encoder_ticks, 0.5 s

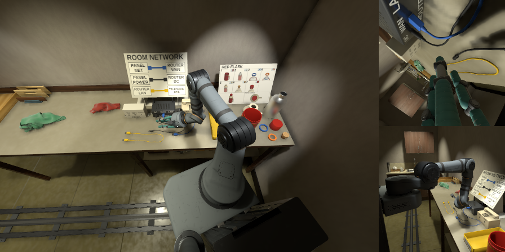R joints 43 -45 80 114 -23 -81 102, 594 108 81, 51 69 -51, -31 -41 -86, 34. Torso joints 915. Base. Camera 4 142 896, 50 -21 -84, -39 -92 0
2537,1532,2961,3340,1790,1126,3205,34,915,0,0,2048

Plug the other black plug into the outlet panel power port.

2523,1630,3008,3120,1383,1259,3307,34,915,0,0,2048
